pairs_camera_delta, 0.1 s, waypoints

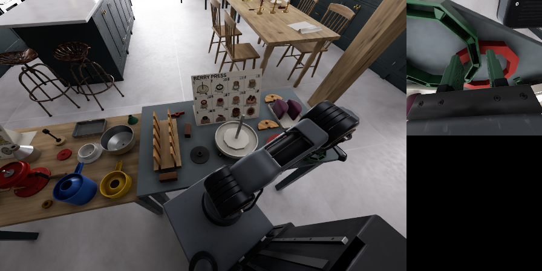R 543 82 778, -14 58 80, -71 51 -49, 38. Base. Camera 1522, 0 -57 -82

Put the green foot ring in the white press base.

position x=-1 y=+6 z=+8 rotation rx=+0.2 ry=+0.2 rz=-0.4
